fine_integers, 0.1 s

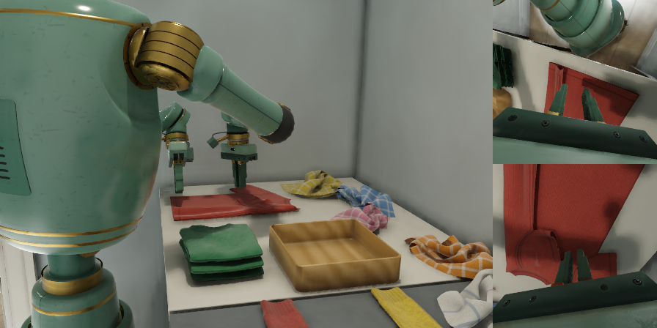R 516 -125 850, -2 -7 -100, 28 96 -7, 10. L 358 -20 860, -34 -30 -89, 66 60 -45, 28. Base. Camera -596 -769 1222, 85 48 -24, 49 -87 1
51618,-12464,84999,-4390,-31025,1084,1000,35758,-1953,85986,-11703,-26340,6303,2838,0,0,0

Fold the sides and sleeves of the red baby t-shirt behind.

53675,-11758,85157,-4452,-31256,741,1589,36805,-991,86090,-11929,-26914,5052,2838,9,4,-1
